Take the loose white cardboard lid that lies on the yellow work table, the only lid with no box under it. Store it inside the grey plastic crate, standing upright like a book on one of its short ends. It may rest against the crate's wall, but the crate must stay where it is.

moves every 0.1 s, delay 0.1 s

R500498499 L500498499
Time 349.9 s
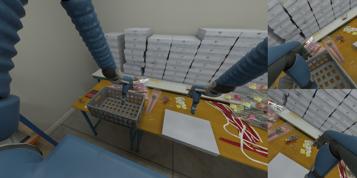C538 R618636376498600499535501594153t526483696i537667699m507668700r478668694e592477288 L487625390500600500466500406154t526517696i537333698m507332700r478332694e451459320

R498500499 L494498501
R494503499499500500500 L484498505
R488508500498501501500 L468498510
R483512501497501501500 L453498516
R478515503496502501500 L441499520
R476516503496501501500 L435499523
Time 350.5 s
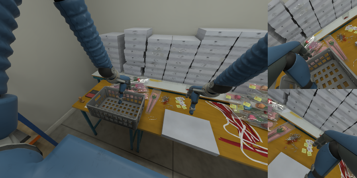C538 R614640376496600497536504593153t526483696i537667699m507668700r478668694e588480291 L477624394500600500465500406154t526517696i537333698m507332700r478332694e437460323

R475517503496501501500 L433499523
R477517502497501501500 L434499523
R478517501497501502500 L436499521
R479517501497502502500 L437498521
R479517501496502502500 L437497520
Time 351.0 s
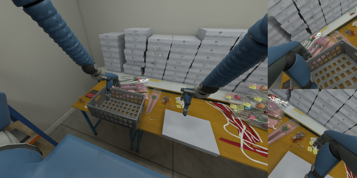C538 R605647377494599491537511592153t526483696i537667699m507668700r478668694e581485297 L451625404501600499465499406154t526517696i537333698m507332700r478332694e409464324

R478518501496502501500 L437497520
R479518502497501501500 L436497519
R479518502497501501500 L436496520
R480518502497501501500 L436496520
R480518502497501501500 L436496520
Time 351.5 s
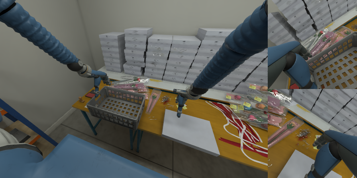C538 R597654378492599486539516591153t526483696i537667699m507668700r478668694e575490300 L428625412501600499465499406154t526517696i537333698m507332700r478332694e390470321

R479519502497501501500 L434498520
R480518502498501501500 L434499521
R482517501 L441500519
R486514500499501501500 L452499515
R491509500 L468498509
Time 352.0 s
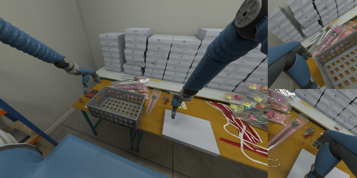C538 R589662379490598481540521589153t526483696i537667699m507668700r478668694e567498305 L401625421501600499465499406154t526517696i537333698m507332700r478331694e366482315

hold
hold
hold
L501497498
hold
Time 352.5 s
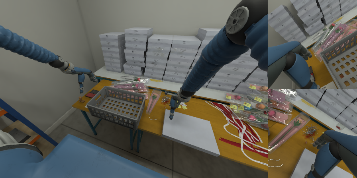C538 R587665379489597480541522589153t526483696i537667699m507668700r478668694e567500306 L394625423501600499465500406154t526517696i537333698m507332700r478331694e364484314

hold
hold
R501498498 L501496498
R501497497 L502495498
hold
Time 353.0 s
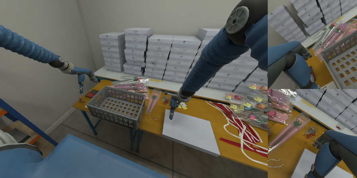C538 R587664379489598481541522589153t526483696i537667699m507668700r478668694e567500305 L394625423500600500466500406154t526517696i537333698m507332700r478331694e364483314

hold
hold
hold
R500506498
R500515498
R500527497
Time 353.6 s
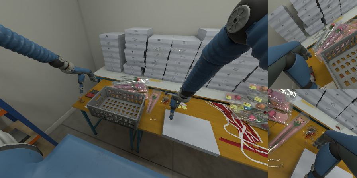C538 R587665379489598481541522589153t526483696i537667699m507668700r478668694e567501306 L394624423500600500466500406154t526517696i537333698m507332700r478331694e364483314

R499534496500499500500
R496530489
R492521480501498500500
R488510471501496500500
R486504466501493500500
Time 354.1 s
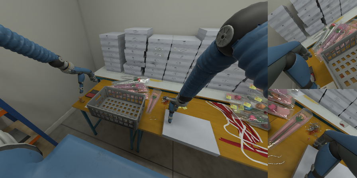C538 R585676375489597480539523589153t526483696i537667698m507668700r478668694e567507308 L394624423500600500466500406154t526517696i537333698m507332700r478331694e364483313

R485501463500491500500
R484501462499491500500
R484500463499491501500
R482500463498490501500
R483499462498490501500
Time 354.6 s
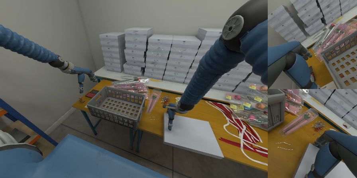C538 R579677362493598481529520594153t526483696i537667698m507668700r478668694e569503307 L394624423500600499466500406154t526517696i537333698m507332700r478331694e364483314

R483498463498490501500
R487498469498492501500
R490499477498494501500
R494500487
hold
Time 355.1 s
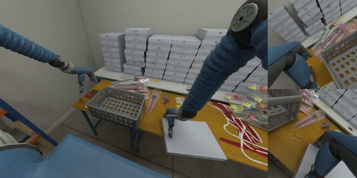C538 R573677350495598479517521596153t526483696i537667698m507668700r478668694e570500306 L394624424500600500466500406154t526517696i537333698m507332700r478331694e364483314

hold
hold
hold
R501488498504499500500
R501477497508497500500e509485493
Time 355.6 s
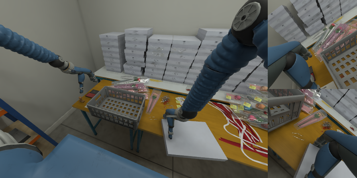C538 R572677349495597478517523596153t526483696i537667698m507668700r478668694e570500306 L394624423500600500466500406154t526517696i537333698m507332700r478331694e364483314

R502465491514494499500e521477488
R502461482518491499500e530478487
R503470464519489500500e539490491
R504481449520488502500e545508499
R504493437519487503500e551528508
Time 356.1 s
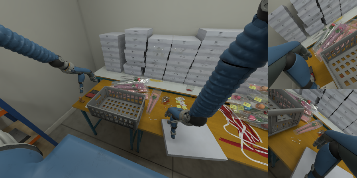C538 R573665344498600500507500600153t526483696i537667698m507668700r478669694e581492301 L394624424500600499466500406154t526517696i537333698m507332700r478331694e364483314

R505498431519487504500e553546514
R505501429518487504500e554561516
R506503428518488504500e553576516
R507506432519488504500e559589511
R507508438519490504500e569598498
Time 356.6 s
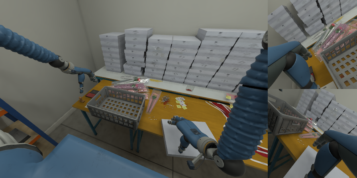C538 R574663322494596526490474596153t526483696i537667698m507668700r478669694e598510306 L394624424500600500466500406154t526517696i537333698m507332700r478331694e364484314

R507513449520492505500e575599486
R508516459521494505500e571599475 Le501505505
R508520469522496506500e562594468
R507521477523497506500e553588462
R506523484523498507500e547580457
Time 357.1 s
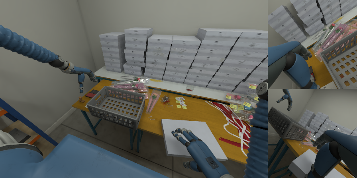C538 R576667303484582555481443580153t526483696i537667698m507668700r478669694e629559299 L394624424501600500466500406154t526517696i537333698m507332700r478331694e363484315

R505525490523499507500t500501500r500499500e546574449
R506525494523500507500t500504501i500498501m500499500e545567442
R507525497523501507500t500502501i500497501m500497500r500497500e541563437
R507523499523501507500t500508502m500498500r500496500e533559436
R506522501523502507500t500508501i500494501m500496500e525557437
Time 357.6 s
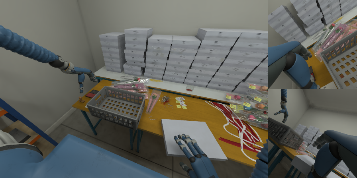C538 R578676302478557579487418556153t527485697i537665699m507666699r478666694e645588276 L394624424501600500466500406154t526517696i537333698m507332700r478331694e363484315

R505520504522502506500t500505500i500494500m500495500r500495500e517555438
R505518506522504505500t500505500i500492500m500491500r500491500e510554439
R505516510522505504500t500506500i500489500m500488500r500488500e502553441
R504513513522507504500i500488500m500488500r500488500e495552443
R503511516521508504500i500489500m500488500r500488500e487552445
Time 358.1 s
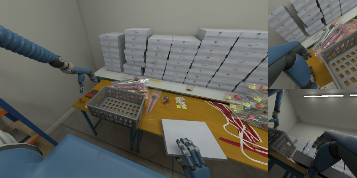C538 R579681305478529593495404529133t527495700i537653700m507656699r478655694e648607256 L394624424501600500466500406154t526517696i537333698m507332700r478331694e363484315

R503508517520508504500t500505498i500489500m500488500r500488500e481550448
R503506516517508503500t500510500i500489500m500488500r500488500e479543456
R503504512513507502500t500512500i500489500m500488500r500488500e481533465
R503502506t500512500i500490500m500488500r500489500e489520478
R502501502t500511500i500495500m500495500r500495500
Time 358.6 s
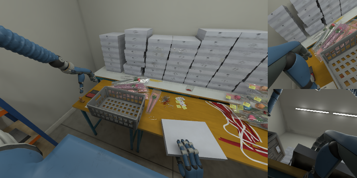C538 R580684313488498599502400499098t527509698i537633700m507634699r478634694e639629235 L394624424501600500466500406154t526517696i537333698m507332700r478331694e363484315

Rt500511500i500497500m500496500r500497500
Rt500506500i500495500m500497500
Rt500501500i500499500m500498500
Rt500505500i500497500m500498500
Rt500502500i500502500m499500500
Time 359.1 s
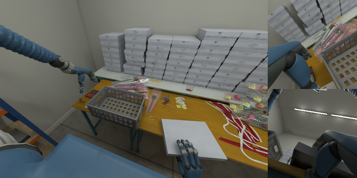C538 R581684314489498599502400498081t527520698i537626700m507628700r478629694e640629234 L394624424500600500466500406154t526517696i537333698m507332700r478331694e363484315

hold
Rm500501500
hold
hold
Rt500508500i500491500m500491500r500492500
Rt500512500i500488500m500488500r500488500
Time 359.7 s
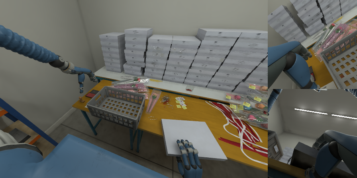C538 R581684313489498599502400499076t527524698i537626700m507626700r478627694e640629234 L394624424500600500466500406154t526517696i537333698m507332700r478331694e364484315

R500499499t500511500i500487500m500488500r500488500
Rt500510500i500487500m500488500r500488500
Rt500509500i500487500m500488500r500488500
Rt500510500i500487500m500488500r500488500
Rt499510500i500493500m500495500r500490500
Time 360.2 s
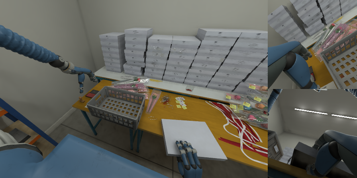C538 R581684314489498599502400499037t527541698i537604700m507605700r478606694e640629234 L394624424500600500466500406154t526517696i537333698m507332700r478331694e363484315

Rt499510500i500495500m500495500r500495500
Rt500503499i500496499m500498500r500497500
Rt501511496i500491497m500493498
Rt500503499i500498499m500499499
Rt501510498i500495499m500498499r500494500
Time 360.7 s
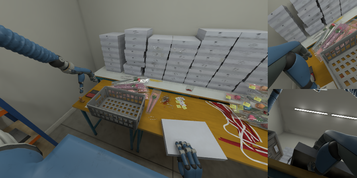C538 R581684314489498599502400499016t527554696i537595698m507598698r478600694e640629234 L394624424500600500466500406154t526517696i537333698m507332700r478331694e364484315

Rt501514497i500493498m500498499
Rt501514496i500491498
Rt502520493i500485495m500494498r500495498
R500500499t502518493i499482493m500494498r500493498
Rt501517494i499481493m501493498r500493498
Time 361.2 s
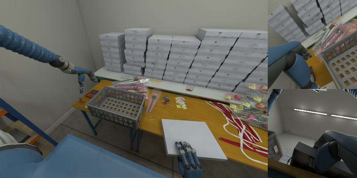C538 R581683314489496599502400497000t528570692i537593698m507595697r478594693e639630234 L394624424500600500466500406154t526517696i537333698m507332700r478331694e364484315

Rt501513496i499481493
Ri500481493r501494498
Ri500480493m500494498
Rt501513496i499479493m500493498r501494498
hold
R500500499
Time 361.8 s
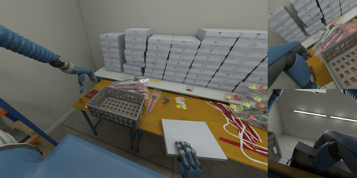C538 R581683314489494599502400494000t528570692i537592699m507593698r478593694e638631235 L394624424500600500466500406154t526517696i537333698m507332700r478331694e364484315

R499491501e513491492
R497478505e522485486
R495460509495499501500t501515495i500478492m500492497r500494498e533478475
R492444513495498503500e539472469
R491432516496496504500e539467474
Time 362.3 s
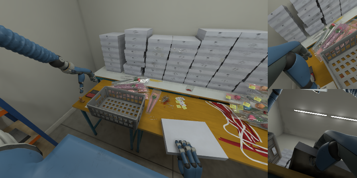C538 R579676316490497599502400498000t528569693i537590699m507591697r478591693e646626229 L394624424500600499466500406154t526517696i537333698m507332700r478331694e363484315

R490426517497494505500t501518493i499478491m501494498r501496499e536464485
R489425517498492506500e532462497
R488427517498491507500e529461507
R487427519498490509500
R487426521498489510500
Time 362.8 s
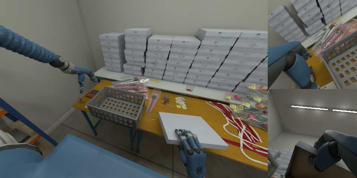C538 R574649324483504598510401506000t529569694i537590699m508589698r479588693e659610225 L394624424500600499466500406154t526517696i537333698m507332700r478331694e363484315

R486425523497488511500
R486426524496488511500
R484427525495488512500e517465508
R484428526494488513500e514467508
R483429526493487514500e511469509
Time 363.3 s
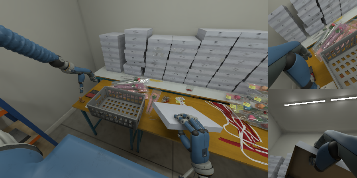C538 R568623333469508595522404516000t529569694i537590699m508589698r479588693e666597228 L394624424500600499466500406154t526517696i537333698m507332700r478331694e363484315

R482430527493487515500e511468513
R480431528492487515500e508469517
R479431530491487515500e505470521
R478433532490487516500t499518493i499477490m500494497e503471525
R477435534490488517500e501472530
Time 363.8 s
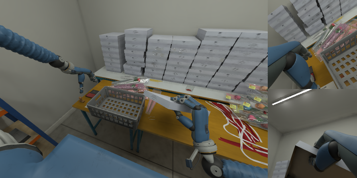C538 R558595346449512585537414535000t528568694i537590699m508589698r479588693e671582234 L394624424500600500466500406154t526517696i537333698m507332700r478331694e363484315

R475437537489488517500e496473536
R472439539489489517500e492476541
R469443540488490518500
R466448541488490518500
R463453544487491519500
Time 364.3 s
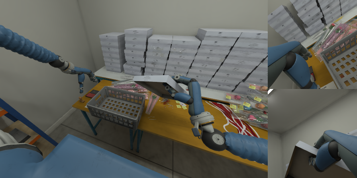C538 R546571362432512572548433556000t528568694i538590699m508589697r479588693e669571249 L394624424500600500466500406154t526517696i537333698m507332700r478331694e364484315

R460458548487492519500
R458466551486493520500e466490561
R457475552487494520500
R455485553487494521500
R453493553487494521500
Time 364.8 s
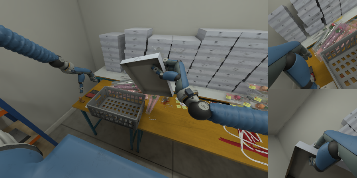C538 R529558381421505561555460573000t528568694i538590699m508589697r479588693e657567271 L394624424500600500466500406154t526517696i537333698m507332700r478331694e364483314

R452502553487494521500e449520551
R451511552487494521500t499517494i498477490
R453520550488493521500
R455526548488492520500
R462526540490493517500
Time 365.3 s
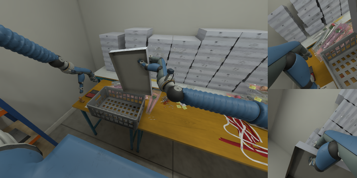C538 R509560403415491552553490584000t528568694i537589699m508589697r479588693e638576288 L394624424500600500466500406154t526517696i537333698m507332700r478331694e364483314

R471522531491495514500
R482514518494498509500
hold
hold
R501499499499501500500
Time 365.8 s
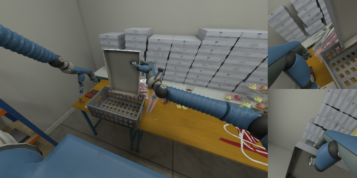C538 R499567413414481547547505588000t528568694i537589699m508589697r479588693e629584292 L394624423500600500466500406154t526517696i537333698m507332700r478331694e364483313

hold
hold
hold
R501508500500501500500
R502519502e490522497
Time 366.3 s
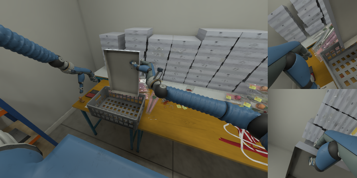C538 R499567413414482548547506588000t528568694i537589699m508589697r479588693e628583292 L394624423500600500466500406154t526517696i537333698m507332700r478331694e364483314

R503537505501502501500e484536494
R503549507e480547490
R503557507502503501500i499476489m500493496
R503558507501503501500
R504555507
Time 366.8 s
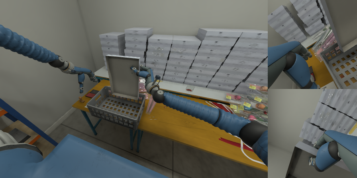C538 R499582416415481549549505587000t528568694i538589699m507589697r479588693e624595289 L394624423500600500466500406154t526517696i537333698m507332700r478331694e364483314

R504551508
R505547507499502501500
R505544506e479528491
R504541505498502501500
R503538504498501501500t498517494r500498500
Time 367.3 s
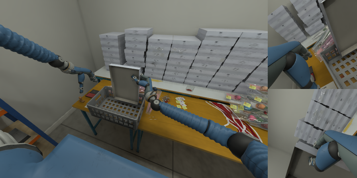C538 R501604420416480550550505586000t528568694i539589699m507589697r479588693e616611283 L394624423500600500466500406154t526517696i537333698m507332700r478331694e364483314

R503530504498501501500
R502522502
R501511500
Rr500496499
hold
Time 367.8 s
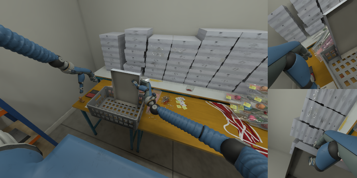C538 R502615422416480551551507586000t528568695i539589699m507589697r479589693e613616282 L394624423500600500466500406154t526517696i537333698m507332700r478331694e364483314

R501499499
hold
hold
Rt499508497i498488495m500496498r500498499
Rt499500500i500499500m500500501r500501500
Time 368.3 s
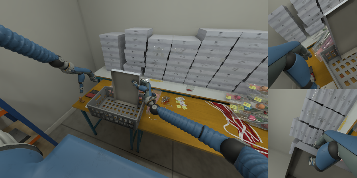C538 R502615422416481551551507586000t528567695i538590699m507589698r478589694e613615282 L394624423500600500466500406154t526517696i537333698m507332700r478331694e364483314

Rt500499500i500501500m500502500r500502500
Rt500498500i501503500m500503500r500503500
Rt500497500i500503499m500504499r500504500
Rt499489501i500509500m500508500r500511500
Rt499478502i499517500m500517501r500517500
Rt499471502i499523501m500524502r500523500
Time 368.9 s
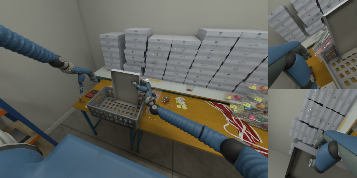C538 R502616422417481552551507586020t528554696i538601699m507600698r478601694e613616282 L394624423500600500466500406154t526517696i537333698m507332700r478331694e364483314

Rt499477502i499519501r500519500
Rt499486501m500510501r500512500
hold
hold
Rm500501500
